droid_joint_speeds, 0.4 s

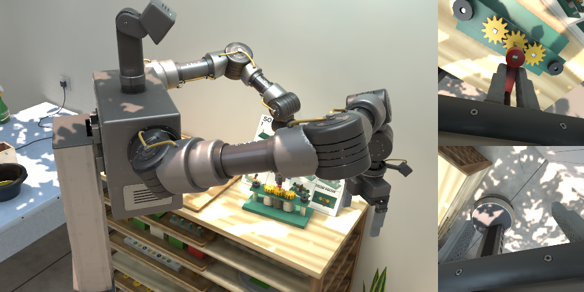R joints 119 42 -115 97 -83 21 142, 533 -354 373, 0 0 -100, 0 -100 0, 110. L joints 97 13 -123 84 -60 10 -136, 569 152 169, 0 0 -100, 89 -46 0, 15. Torso joints 908. Base. Camera -66 -1075 1029, 27 84 -47, 95 -30 2

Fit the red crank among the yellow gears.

[0.00, 0.01, 0.00, 0.00, 0.00, 0.00, -0.01, 0.00, -0.08, -0.05, -0.05, -0.09, 0.06, -0.03, -0.14, 0.93, 0.000, 0.000, 0.000, 0.000]
